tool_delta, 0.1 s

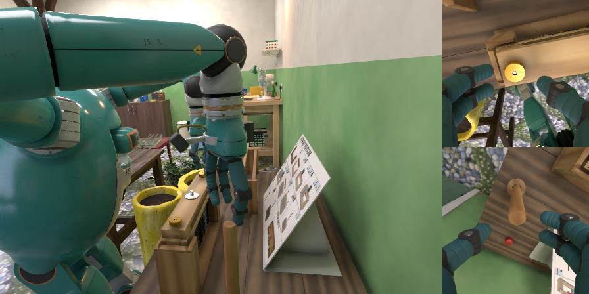R 2 208 378, 0 100 0, -36 0 93, 51, tips 0 -35 145, 12 34 146, -12 34 146. L -74 272 788, 1 100 -1, -40 0 -92, 46, tips 0 32 145, 12 -31 146, -12 -31 146. Base. Camera 504, -2 28 96, 100 6 0

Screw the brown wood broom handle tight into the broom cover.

R500500500500500500501t500500500i500500500 L498500509500500498490t500496499i500503499m500503499 B500500500
